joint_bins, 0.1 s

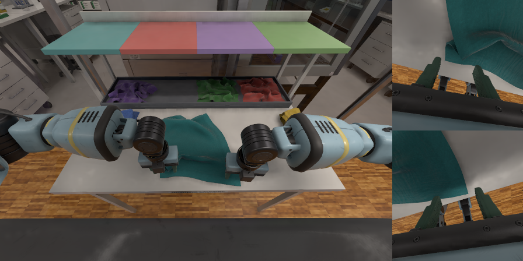R joints 100 41 -96 128 72 -85 94, 356 -146 851, 0 -1 -100, -10 -100 1, 62. L joints 103 34 -97 121 75 -84 93, 381 112 851, 0 0 -100, 8 -100 0, 60. Torso joints 431. Base. Head 0 52. Camera 177 0 1334, 62 0 -78, 0 -100 0

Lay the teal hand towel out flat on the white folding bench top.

125 125 127 127 125 129 132 151 126 126 127 127 125 129 130 138 128 128 128 128 128 128
